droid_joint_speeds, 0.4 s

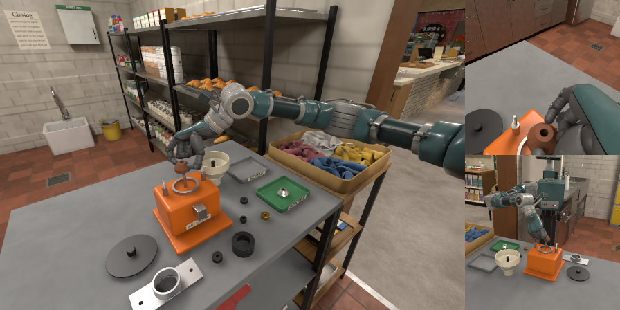R joints 83 29 -72 85 74 -59 56, 652 48 178, -9 50 -86, 99 16 -2, 21, tips 17 23 107, 17 71 108, 6 45 62, -10 43 55, -22 42 50. Torso joints 647. Base. Camera 262 326 467, 55 -69 -48, -79 -62 -1

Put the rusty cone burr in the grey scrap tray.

[0.05, 0.26, -0.02, 0.23, -0.17, -0.08, 0.39, 0.94, 0.001, 0.009, -0.004, 0.003, -0.011, -0.006, 0.000, 0.000, 0.000, 0.000, 0.000, 0.000, 0.000, 0.000, 0.000, 0.001, 0.000, 0.000, 0.000]
